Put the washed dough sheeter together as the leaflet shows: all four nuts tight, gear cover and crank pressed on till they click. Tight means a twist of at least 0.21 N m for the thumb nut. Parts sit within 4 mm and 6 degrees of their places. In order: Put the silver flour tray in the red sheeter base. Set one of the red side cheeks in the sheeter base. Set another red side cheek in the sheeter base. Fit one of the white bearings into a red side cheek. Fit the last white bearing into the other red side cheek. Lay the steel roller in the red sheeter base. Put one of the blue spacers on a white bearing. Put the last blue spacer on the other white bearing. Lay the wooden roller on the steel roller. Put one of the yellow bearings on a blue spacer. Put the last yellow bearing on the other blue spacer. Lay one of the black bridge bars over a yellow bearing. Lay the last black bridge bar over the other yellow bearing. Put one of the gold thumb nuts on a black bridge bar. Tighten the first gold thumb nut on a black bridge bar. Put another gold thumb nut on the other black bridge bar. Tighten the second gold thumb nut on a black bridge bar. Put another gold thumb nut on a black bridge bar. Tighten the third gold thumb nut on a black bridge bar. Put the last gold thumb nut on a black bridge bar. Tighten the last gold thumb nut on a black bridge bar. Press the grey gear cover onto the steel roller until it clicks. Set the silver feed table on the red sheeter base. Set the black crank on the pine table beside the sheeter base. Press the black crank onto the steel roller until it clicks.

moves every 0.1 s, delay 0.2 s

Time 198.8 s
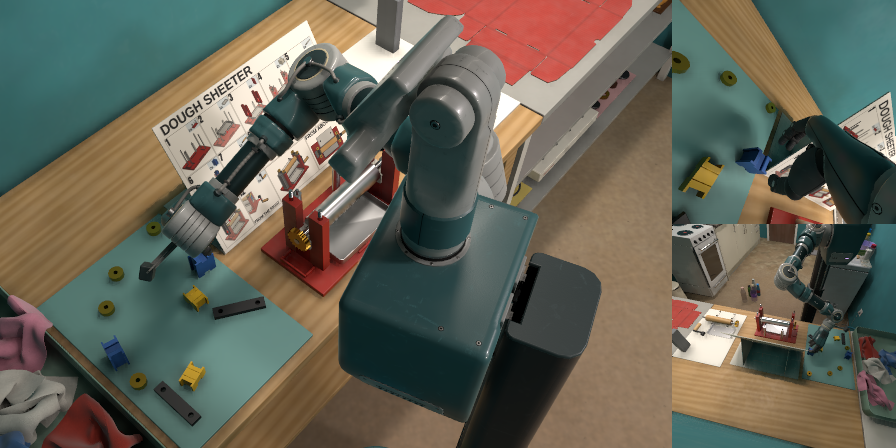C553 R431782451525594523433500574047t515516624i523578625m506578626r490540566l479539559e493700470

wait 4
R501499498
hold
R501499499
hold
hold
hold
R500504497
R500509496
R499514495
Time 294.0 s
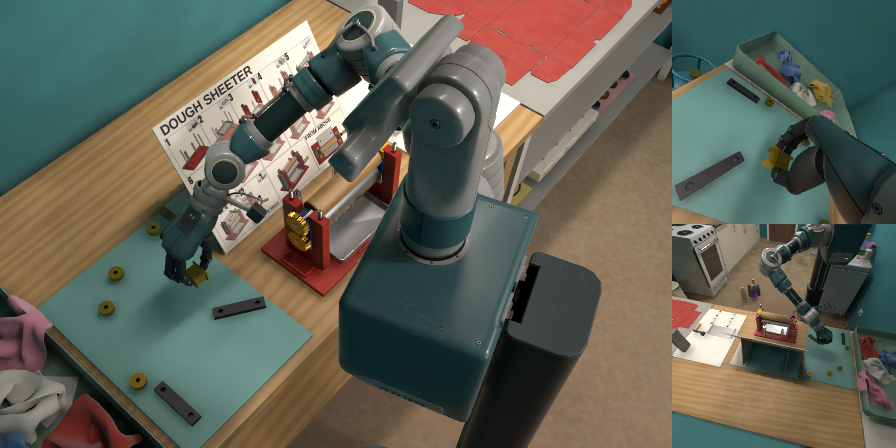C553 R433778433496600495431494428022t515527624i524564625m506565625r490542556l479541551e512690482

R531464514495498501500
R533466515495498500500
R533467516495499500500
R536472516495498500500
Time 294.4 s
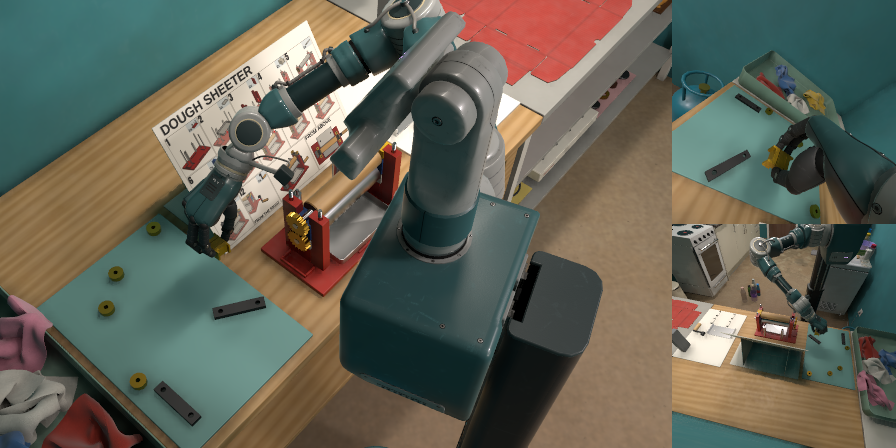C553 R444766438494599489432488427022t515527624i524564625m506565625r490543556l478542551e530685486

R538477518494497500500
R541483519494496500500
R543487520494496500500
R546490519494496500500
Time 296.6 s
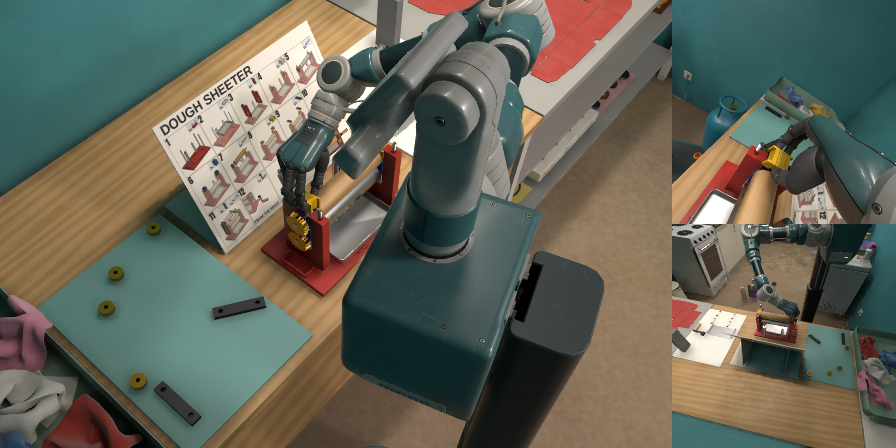C553 R484759459495595471438474426022t515527624i524564625m506565625r490543556l478542551e567679482

R499500498
R498500498
hold
R499500498502500502500
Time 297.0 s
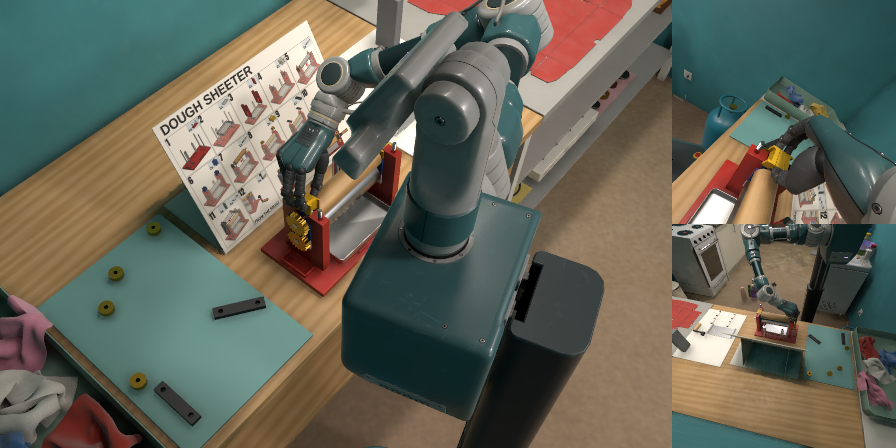C553 R484760459495595471438474426022t515527624i524564625m506565625r490543556l478542551e567679482

R500500497504501505500
R502500497506501507500
R503501497506501508500
R502501497506501505500
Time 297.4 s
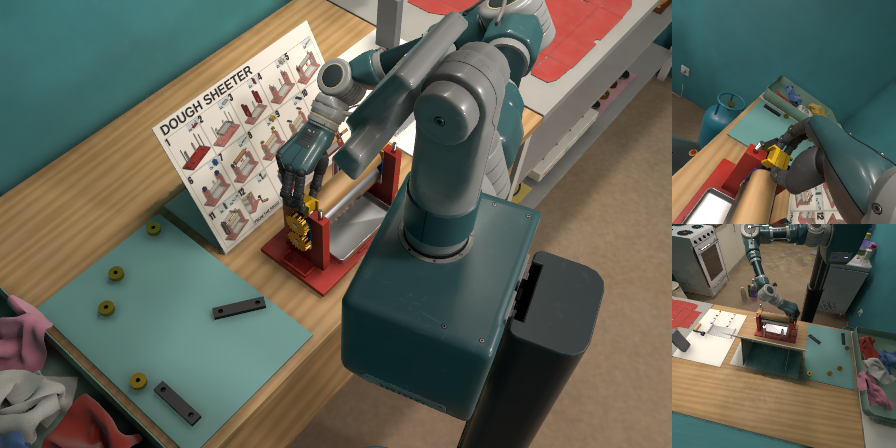C553 R483760459491596474439474426022t516527624i524564625m506564625r490543556l478542551e567679482

R500501496506503500500
R499500495507503496500
R498500495508501494500
R498499496508500493500
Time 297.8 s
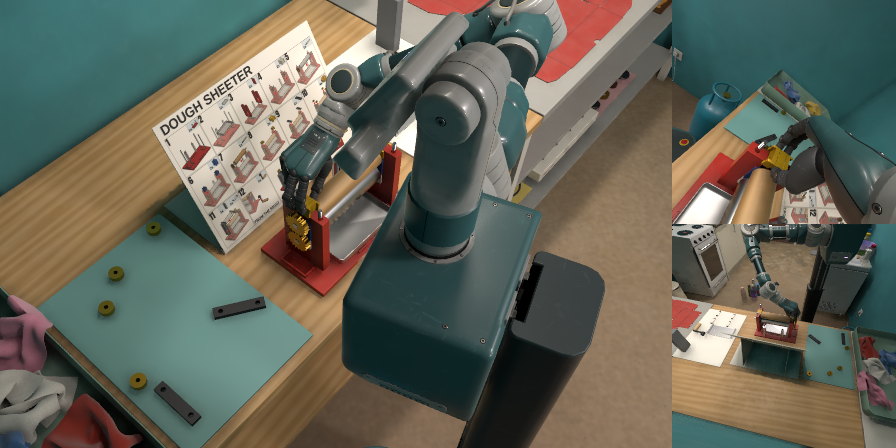C553 R483761458486597482438478425022t516527624i524564625m506564625r490543556l478542551e571677481

R498499496508500493500
R499500497507500494500
R499501498
R500502499
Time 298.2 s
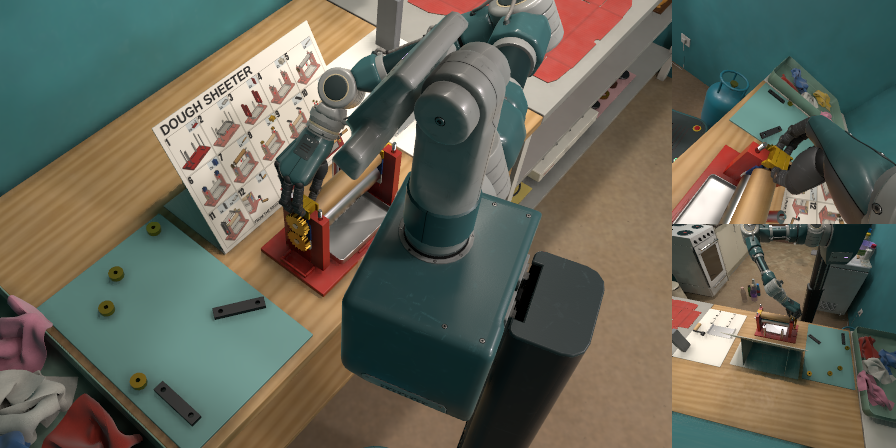C553 R483761458495600494436492424022t515527624i524564625m506564625r490543556l478542551e570677481

R501502499
R502502499
R501501499
hold
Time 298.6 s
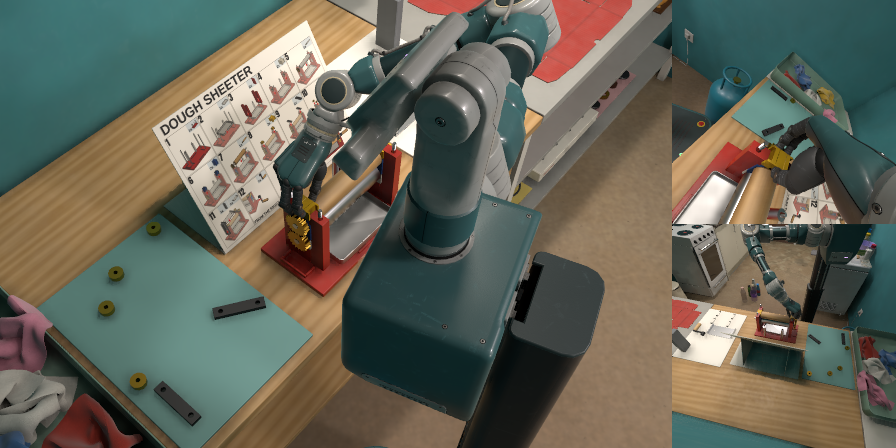C553 R483762458497600496436494423022t515527624i524564625m506564625r490543556l478542551e569678481

hold
R501500499
hold
R501499499
Rt501514497i498493498m500494498
Rt500505499i499498499m500498499
Rt500499500i500501500m500501500
Rt500499500i501501500m500501500
Rt500498500i500501500m500501500
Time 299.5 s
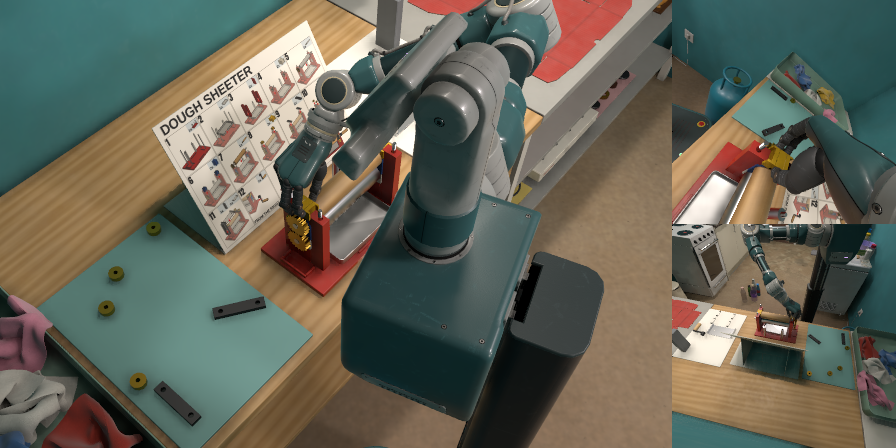C553 R483762458497600495436494423024t515527624i524565625m507565626r490543556l478542551e569678481

Rt500498500i500502500m500502500
Rt500494500i500506500m500506500r500499501l500499501
Rt500492500i500507500m500507500r500499502
Rt500492500r500498506l500498505
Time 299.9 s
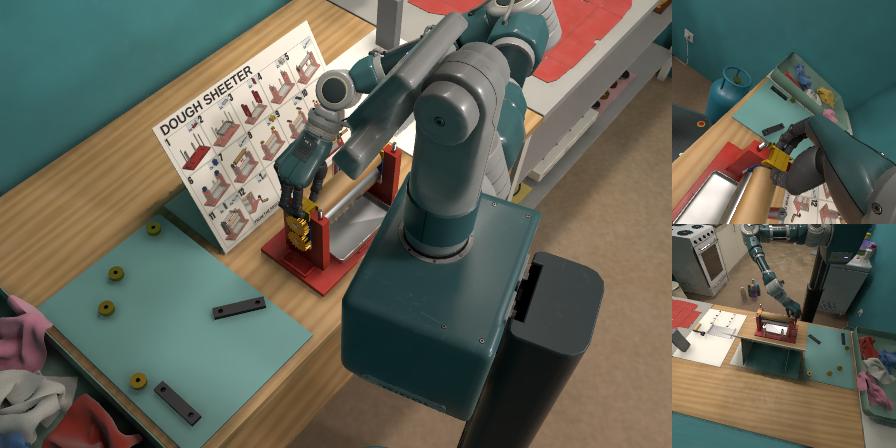C553 R483762458497600495436494423028t515524624i524568625m507568626r490543556l478542551e570678481

Rt500494500r500499504l500499504
Rr500499506l501498504
Rr500499505l501499503
Rr500498503
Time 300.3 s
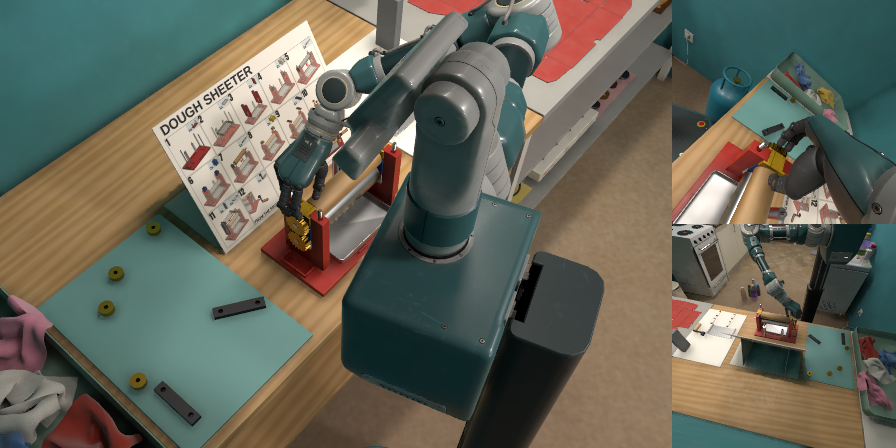C553 R483762458497600496436494423043t515516624i524574625m507574626r490541561l478540555e570678481

Rt501500500r500500502l500500502
Rt500501500r500500501
hold
R500498498t500502500l500501501
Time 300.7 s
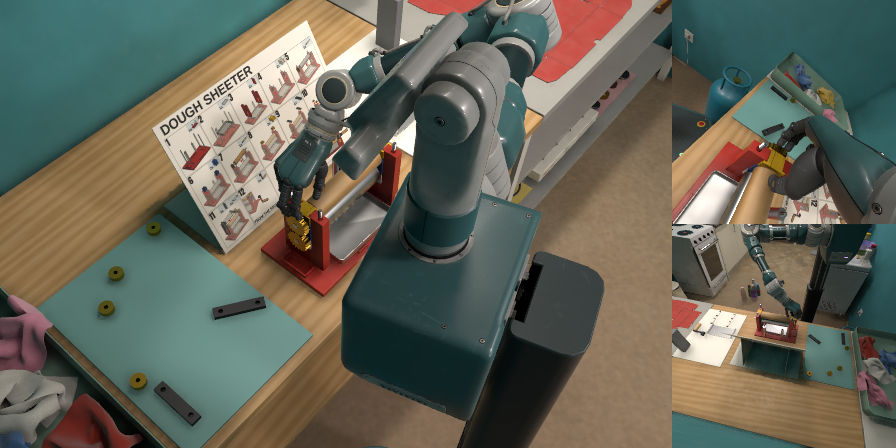C553 R483762458497600496436494423044t515516624i524574625m507574626r490540565l479538558e569678481

R499485498
R499471499t500502500e512498495
R499473499t500502500
hold
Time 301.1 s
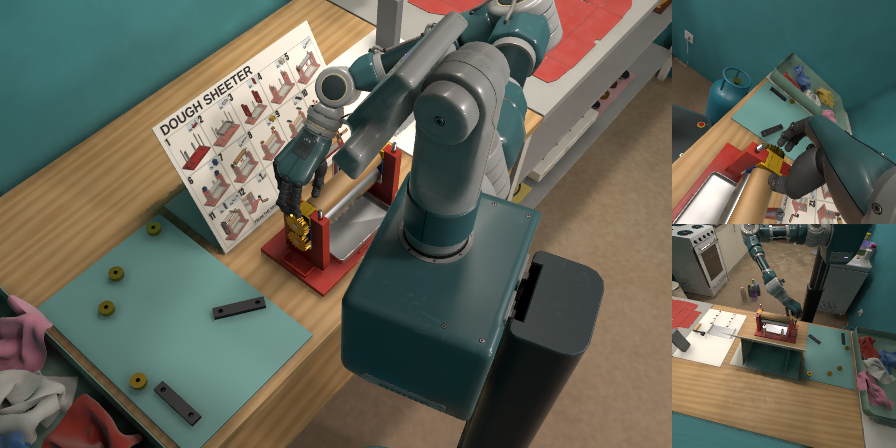C553 R483758458497600495436494423042t515517624i524574625m507574626r490540566l478539560e570677481

hold
hold
hold
hold
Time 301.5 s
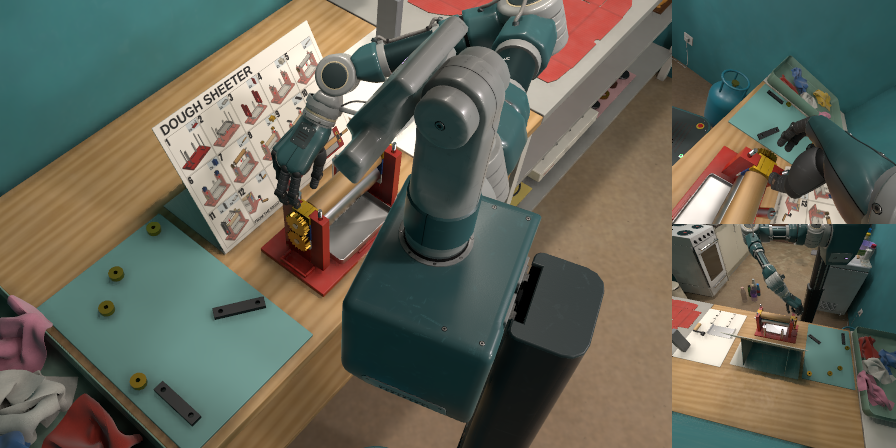C553 R483753458497600496436494423040t515519624i524574625m507574626r490540566l478539560e572677480

R496498493500498500500
R489496487501494500500
R480494480502490499500
R475494475502487499500e467505513
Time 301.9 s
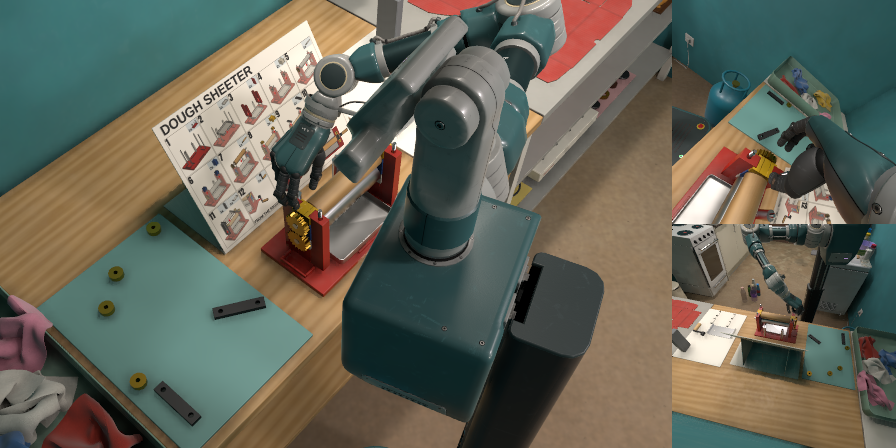C553 R482753457497600495437494422040t515519624i524574625m507574626r490540566l478539560e572677480

R474497474501485499500e462504513
R477502475501483500500
R480507478501482500500
R481509479501482500500
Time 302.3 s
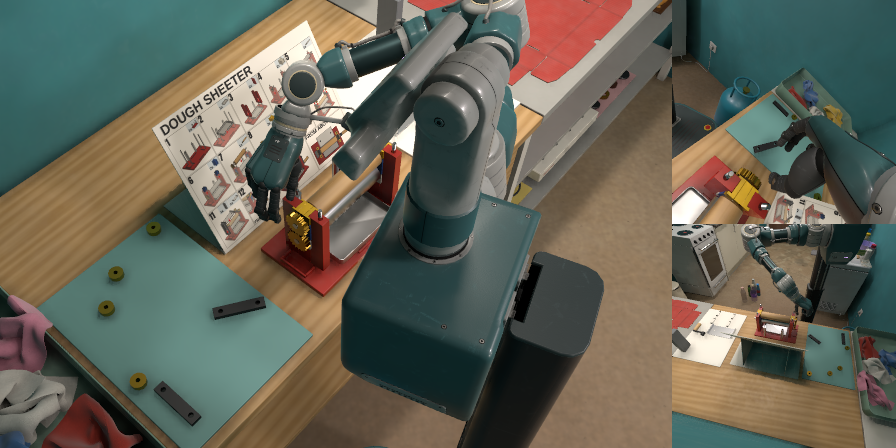C553 R473751449498600497450497413040t515519624i524574625m507574626r490540566l478539560e559679484

R480510480500482500500
R480510479500482500500
R480510480501482500500
R482511481501482500500
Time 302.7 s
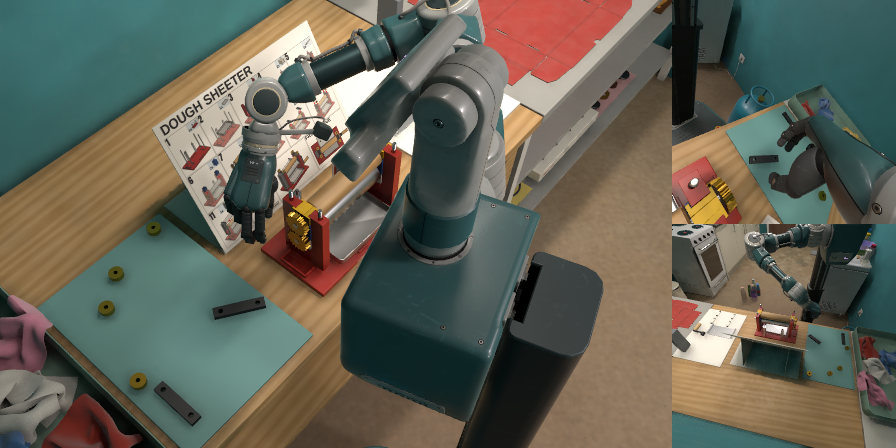C553 R465755441499600498474498404040t515519624i524574625m507574626r490540566l478539560e543683487

R483514482501482500500
R484520483500483500500i499499500e461510493
R486530485501484501500t500501500
R488539487501485501500m500499500
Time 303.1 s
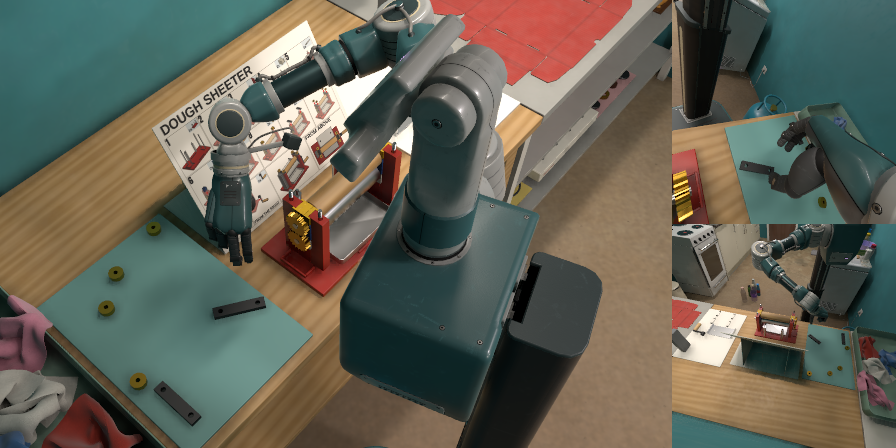C553 R458760434500600498499498400040t515519624i524574625m507574626r490540566l478539560e526687485

R492545489500486500500t500501500
R494546491500488500500e473524486
R497544494500493500500e480522487
R499540496e488520489
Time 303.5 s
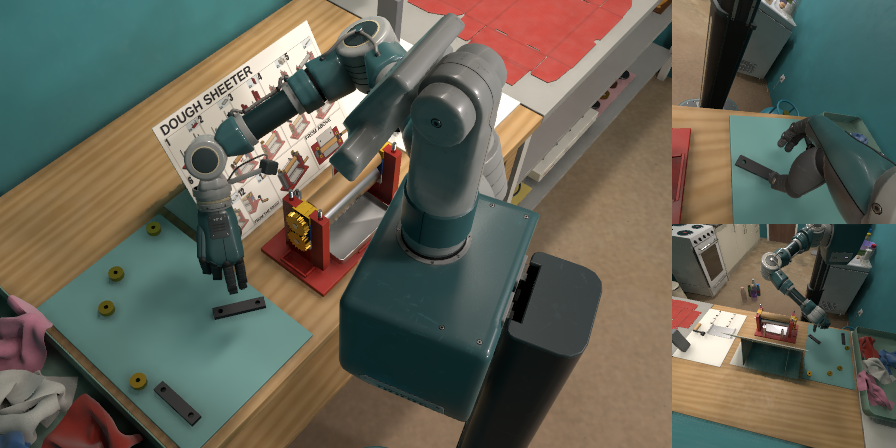C553 R452777428501600498522498403039t515519624i523573625m507573626r490540566l478539560e512695481

R501532498e494517492
R501524498
R500512498
R500504499
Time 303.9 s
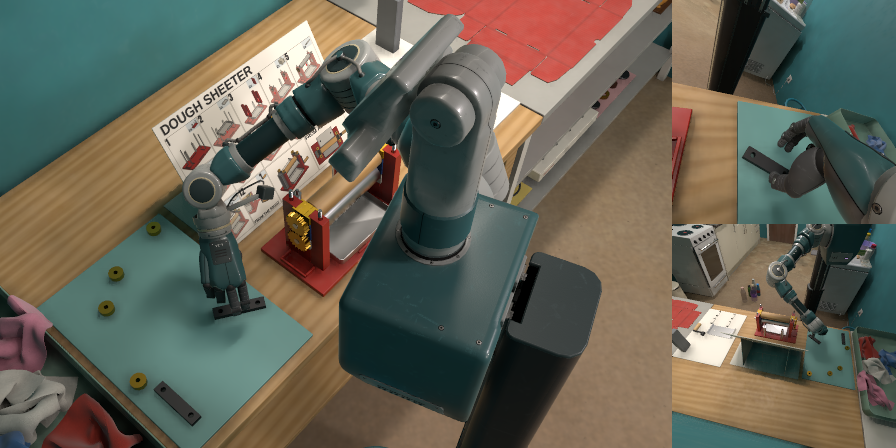C553 R452792427501600498526498403039t515520624i523573625m507573626r490540566l478539560e506703476

hold
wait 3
R500501498
R500502498
R500504497
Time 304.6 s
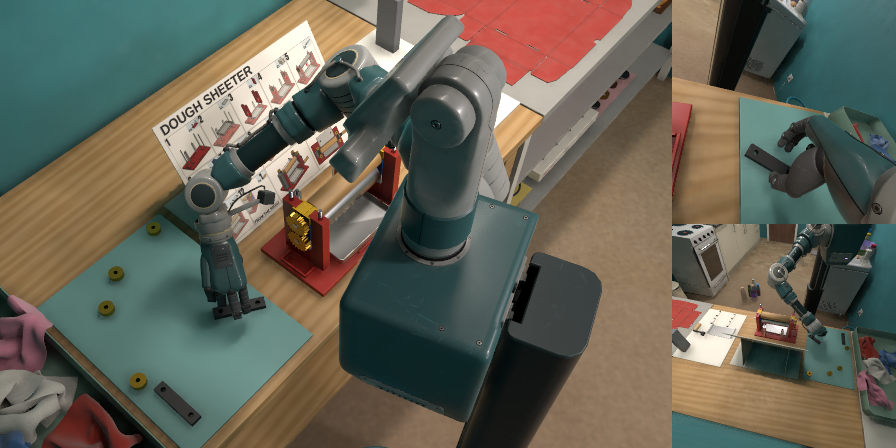C553 R452794427501600498526498403039t515520624i523573625m507573626r490540566l478539560e505705475

R500504498
R500505498501499501500
R500506498
R500506498
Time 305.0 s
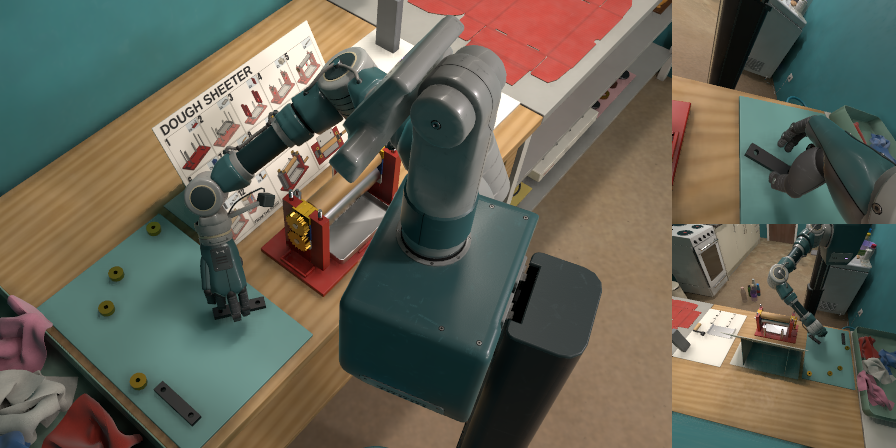C553 R451795427501600498526498403039t515520624i523573625m507573626r490540566l478539560e505706475

R501506498
R500506499
R501506499
R501505499
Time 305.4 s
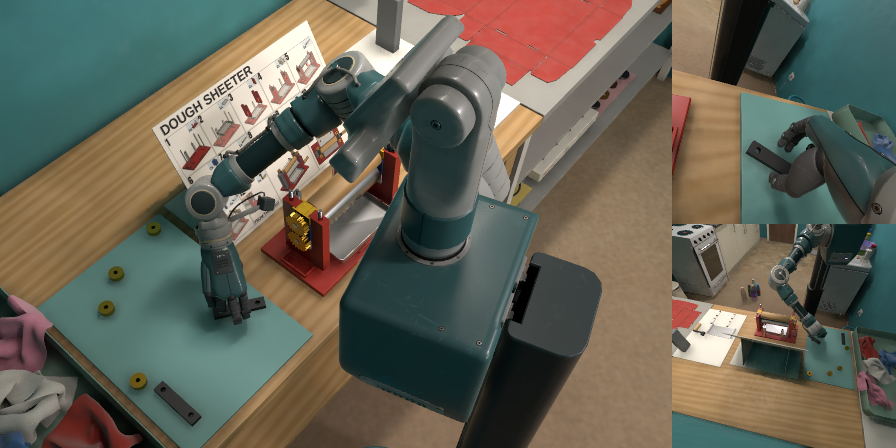C553 R451798427500600499527499404039t515520624i523573625m507573626r490540566l478539560e504707474

R501504498
R500503498
hold
R501499499t499501500
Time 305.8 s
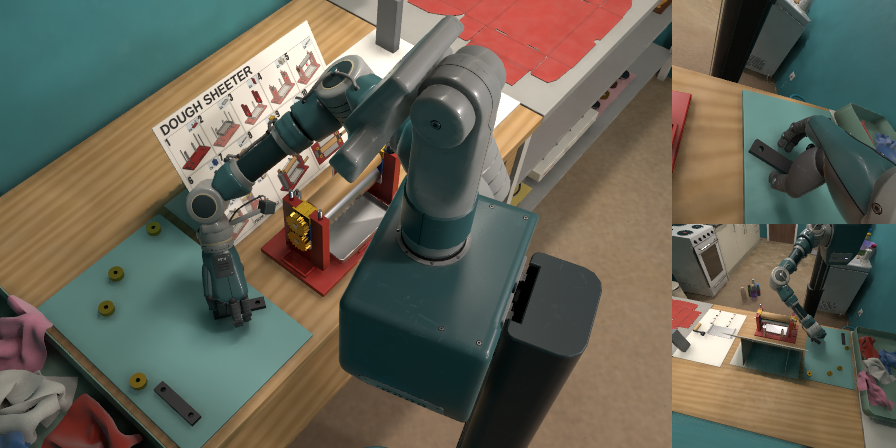C553 R451801427500600499527499404039t515520624i523573625m507573626r490540566l478539560e504709473

hold
hold
R500500499
hold
hold
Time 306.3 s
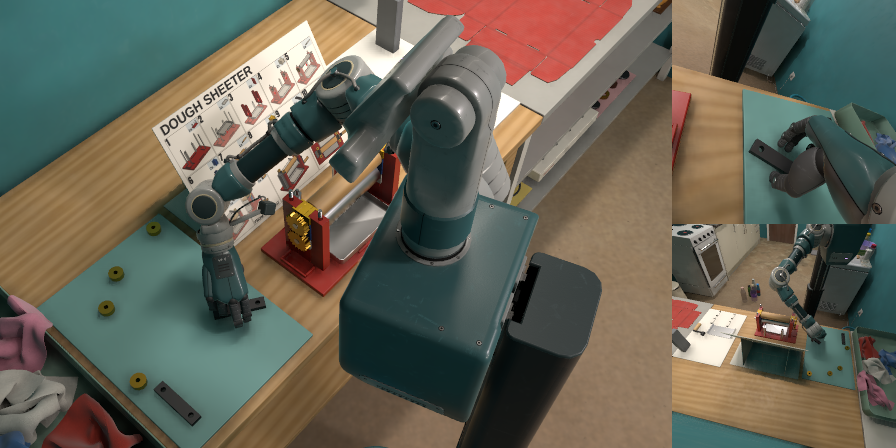C553 R451801427500600499527499404038t515520624i523573625m507573626r490540566l478539560e504709473

Rt500502500i500498500m500497500
Rt500505500i500495500m500494500
Rm500494500
Rt500505500i500495500m500494500
Rt500504500i500495500m500494500
Rt500504500i500495500m500494500
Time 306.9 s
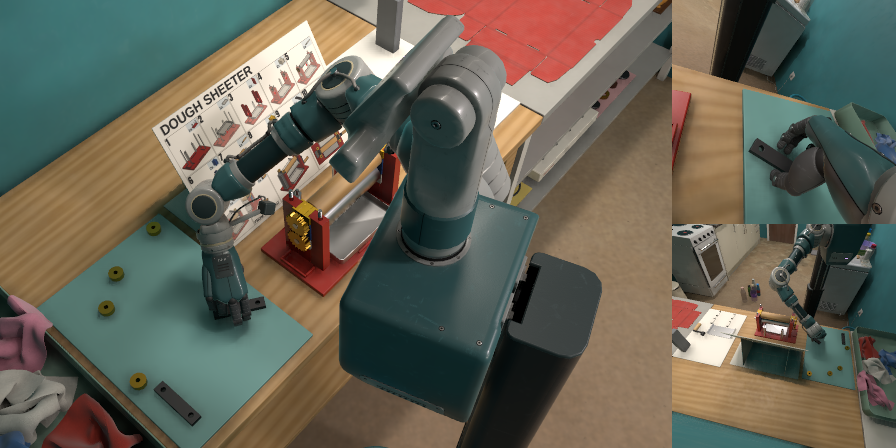C553 R451801427500600499527499404030t515524624i523569625m506568626r490540566l478539560e504709473

Rt500505500i500495500m500494500
Rt500505500i500495500
Rt500500499i500495500m500499499
Rt500503499i500499499m500497498
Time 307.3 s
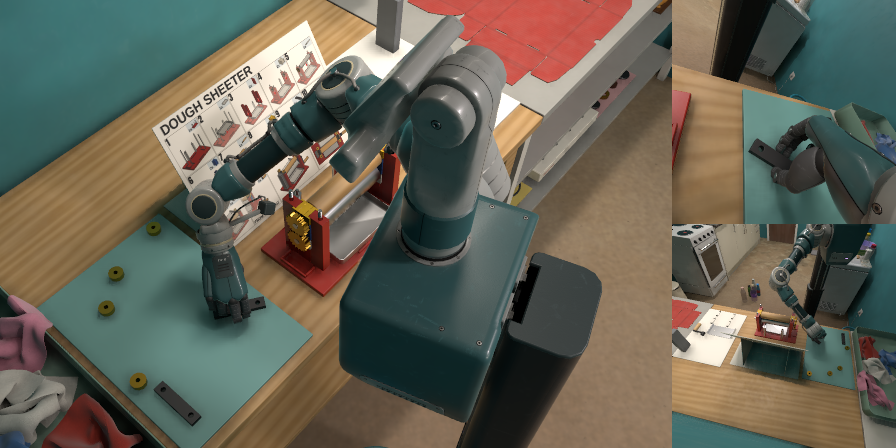C553 R451801427500600499527499404020t515527625i523563626m507562626r490540566l478539560e504709473

Rt500508498i500497499m500495498r500500499l501500499
R500501499t501514497i500496498m499493498r500500497l501500497
Rt501517496i499494498m499492497
Rt501515496r500500497l501500497
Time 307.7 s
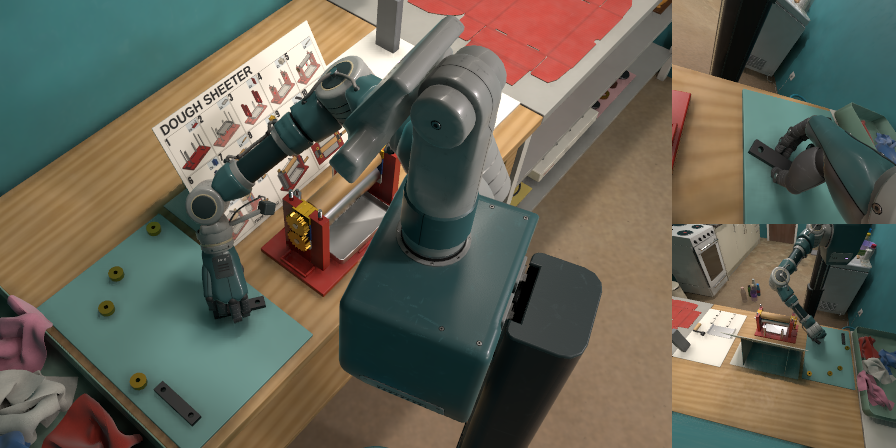C553 R451801427500600499527499404019t515527624i524561625m507561626r490540566l479539559e504709473

Rt501515496r500500497l500500498
Rr500500497l500500498
R501500498r500500497l500500498
hold
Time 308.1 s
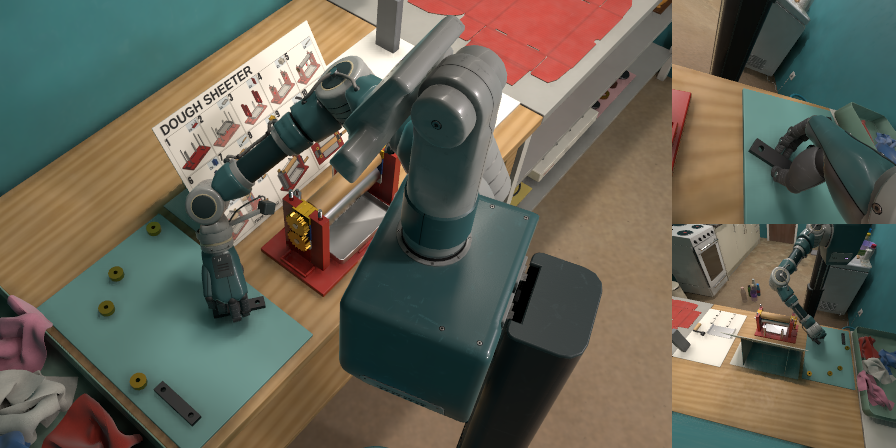C553 R451801427500600499527499404017t515528624i523561625m506560626r490540562l479539556e504709473

Rr500501497l500501498
hold
hold
R501499499r499501499l500501498
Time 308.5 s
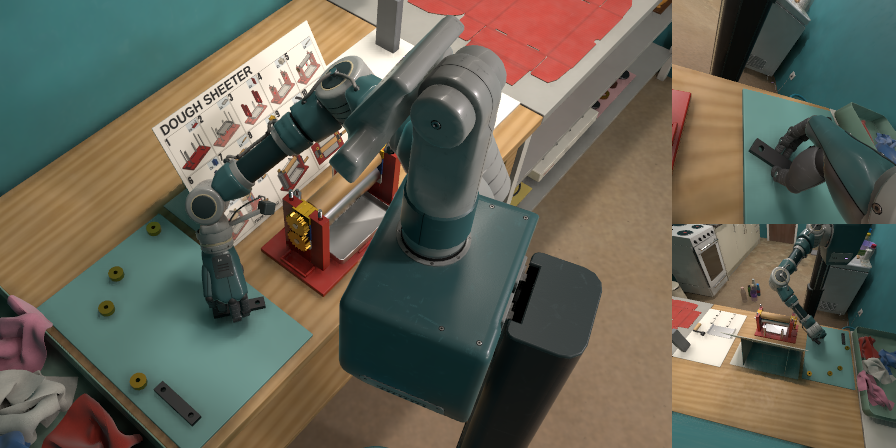C553 R451801427500600499527499404017t515528624i523561625m506560626r490540558l479540553e504709473

R501497499
R501495499
R500493499r500502499
R500492499
R501492499
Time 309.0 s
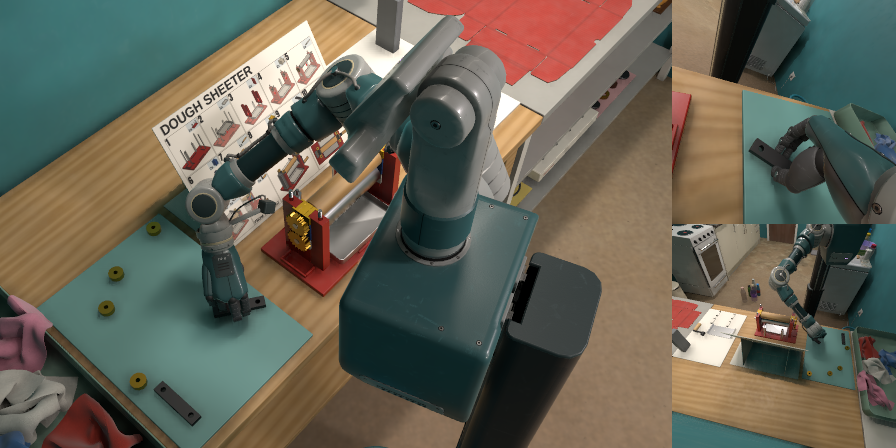C553 R451800427500600499527499404017t515528624i523561625m506560626r490541557l478541551e504708473

R501494499
R501496499
hold
hold
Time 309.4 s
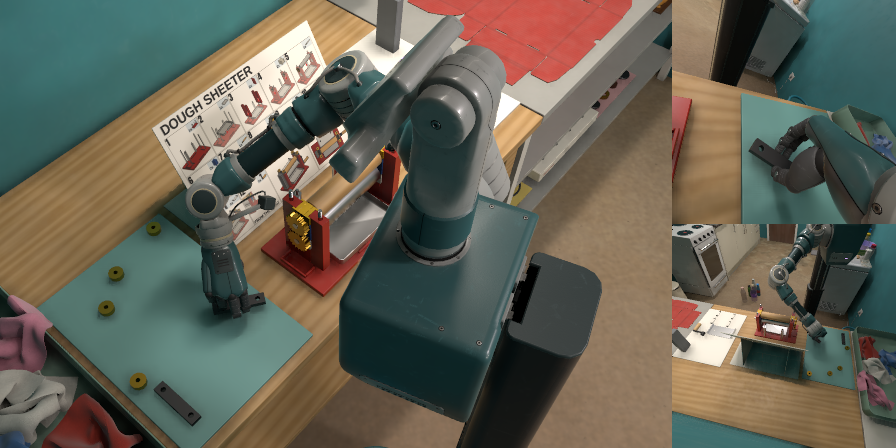C553 R451797427500600499527499404017t515528624i523561625m506560626r490543556l478541551e505707474

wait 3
R500493498
R500485498
R501473499
R502466500500501500500e507481510
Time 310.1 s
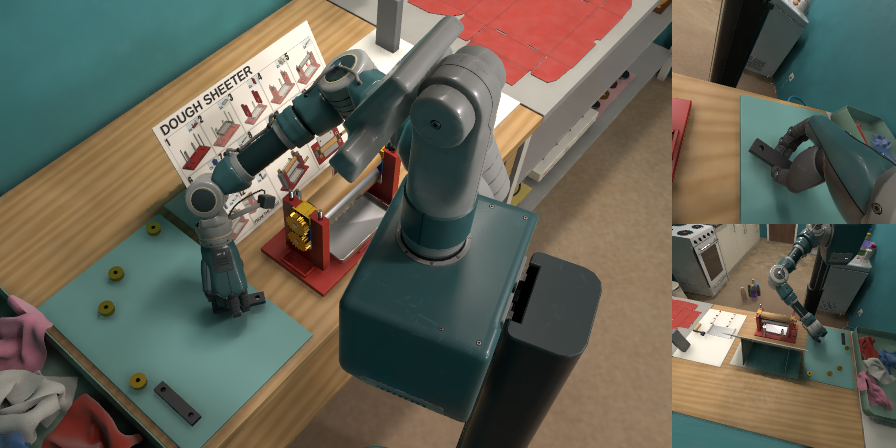C553 R451795427500600499527499404017t515528624i523561625m506560626r490543556l478541551e505706474

R504459501500503500500
R505458502500505500500
R508462504500510500500
R510468506500514501500
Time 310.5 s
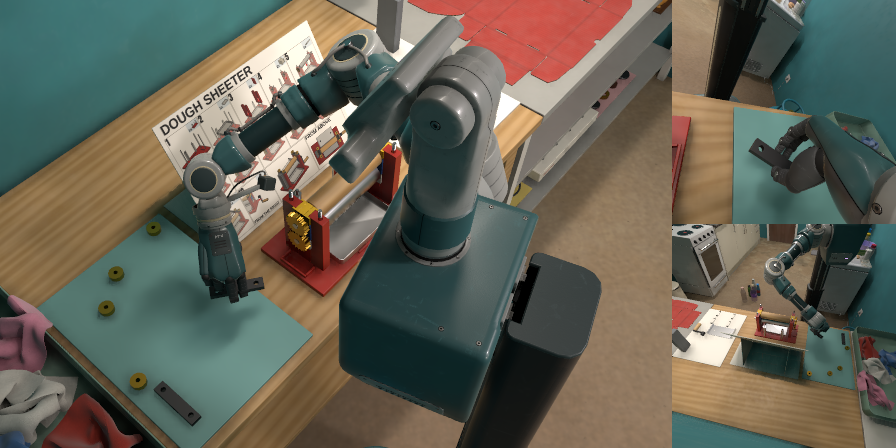C553 R452781427499600499524499403017t515528624i523561625m506560626r490543556l478541551e508700478

R511471508500517501500
R511472508500517501500e533482510
R510472508500517501500e533482508
R510471507500517502500e533483506
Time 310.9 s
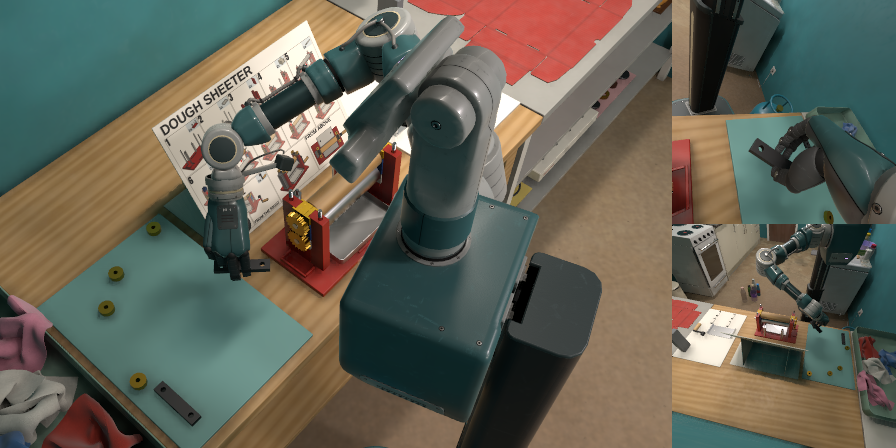C553 R456769431498600499505500400017t515528624i523561625m506560626r490543556l478541551e520693484

R511473509500517502500
R513476512500518502500
R517479517500518501500
R522480520500517501500
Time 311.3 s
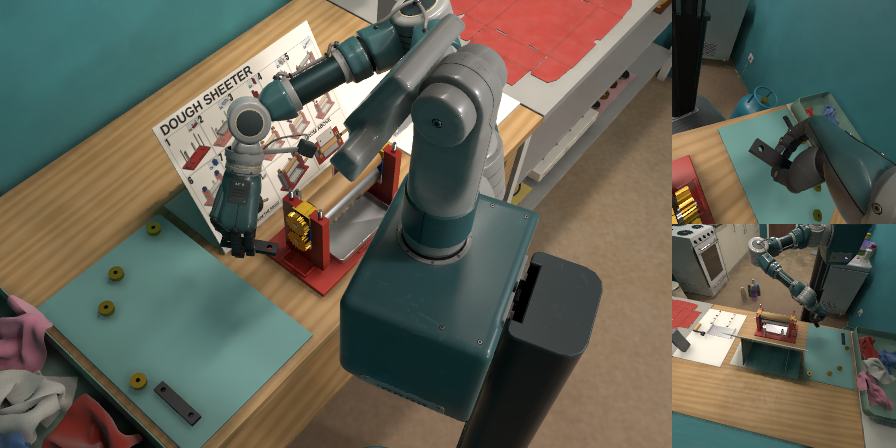C553 R459759434496600500484499401017t515528624i523561625m506560626r490543556l478541551e533686486

R527484523501517501500
R530489525501517501500
R532491526501517501500
R532491525501516501500t500515496i499494498
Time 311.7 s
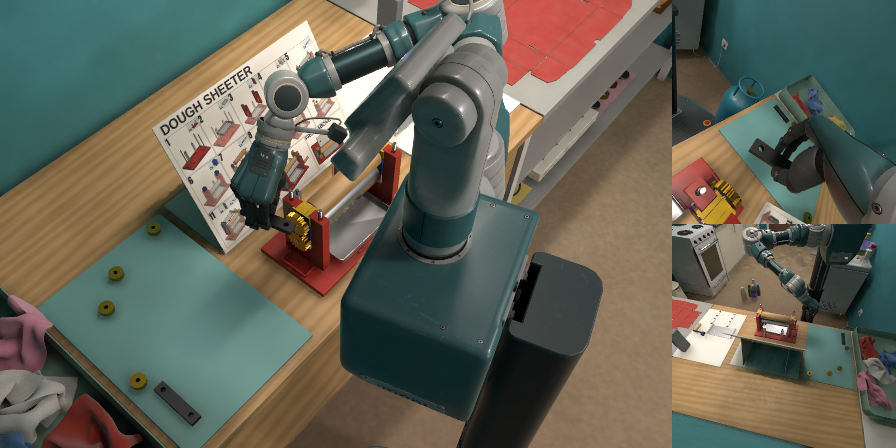C553 R467751442494600502461499408017t515528624i523561625m506560626r490543556l478541551e551681486

R528498522502513501500
R521506517501509500500
R514513511501505500500
R508514506
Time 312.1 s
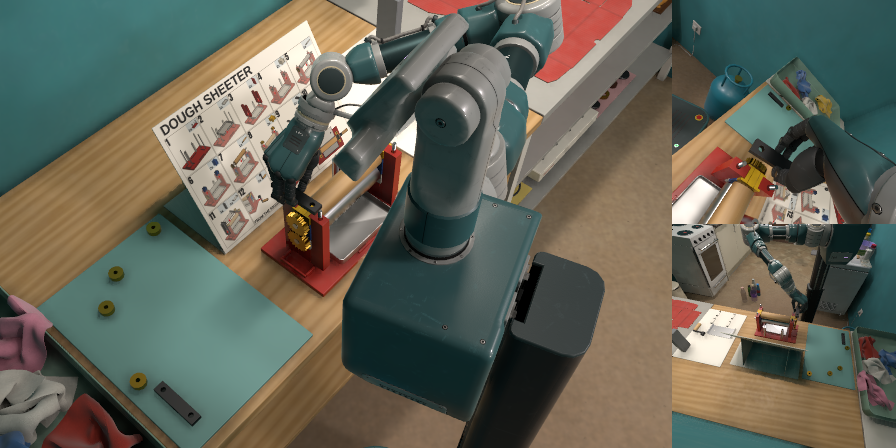C553 R481749454493600505440500420017t515528624i523561625m506560626r490543556l478541551e571677480

R505509501
R502503499
hold
hold
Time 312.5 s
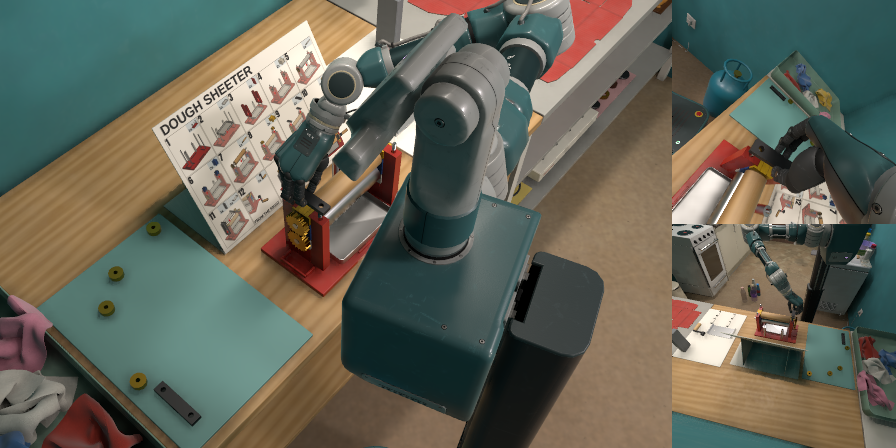C553 R483753457493600505438500422017t515528624i523561625m506560626r490543556l478541551e575676479

hold
R500500499
R499501499499501500500
R498501499
R499501499
hold
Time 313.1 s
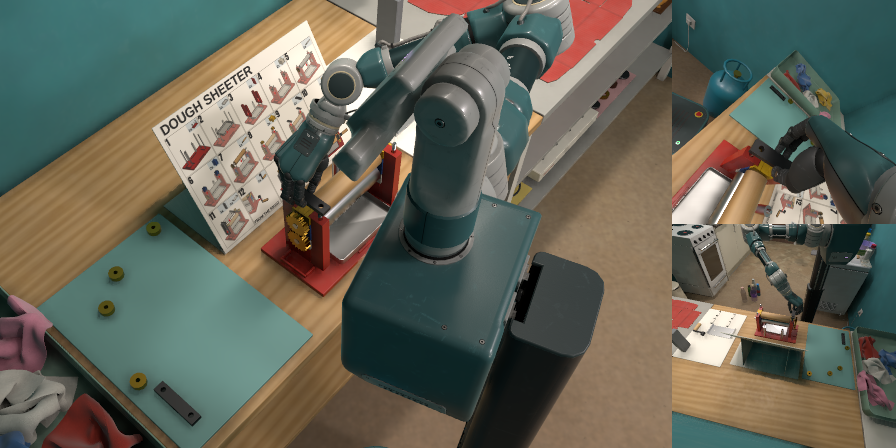C553 R483754457493600505437499422017t515528624i523561625m506560626r490543556l478541551e574676479

R500500499
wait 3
R501500498
R501501498
R501503498500501500500
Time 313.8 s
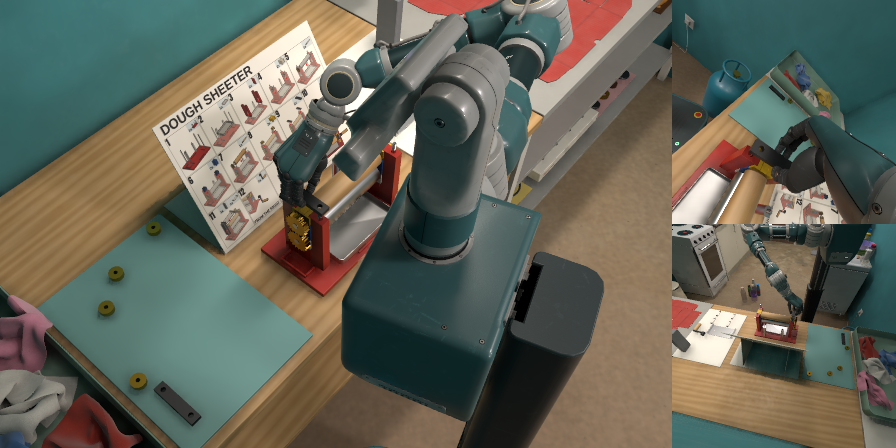C553 R483754457493600505437499422017t515528624i523561625m506560626r490543556l478541551e574676479

R500503499
R499502499499500499500
R499501499498500498500
R499501499498500497500
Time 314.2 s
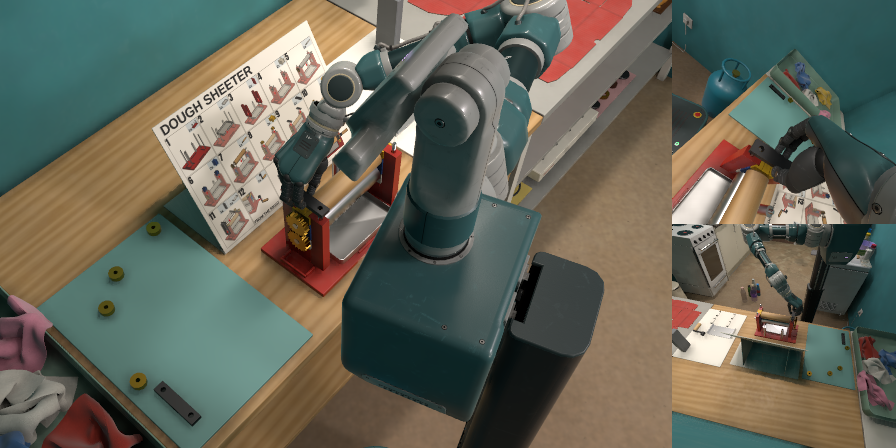C553 R483755457493600504437499423017t515528624i523561625m506560626r490543556l478541551e574676479

R499501499498500497500
R499501499498500497500
R499502499497500497500
R500503499
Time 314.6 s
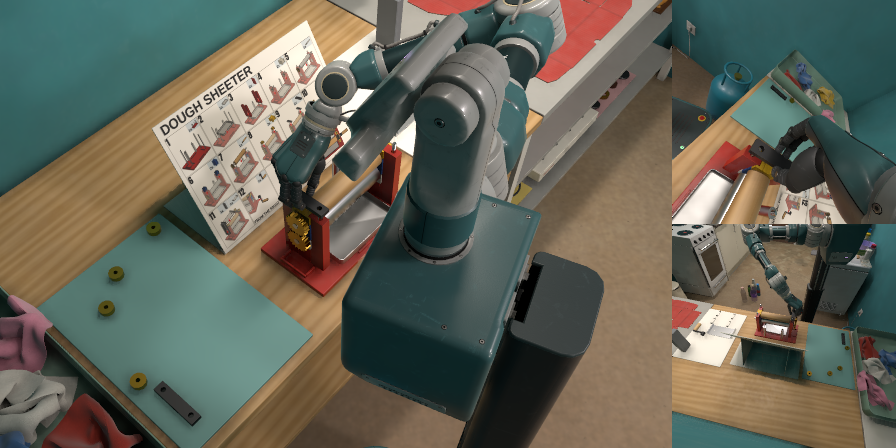C553 R483756457497600501437499423017t515528624i523561625m506560626r490543556l478541551e572677480

R501504500499500499500
R501505499
R500505499
R500504498
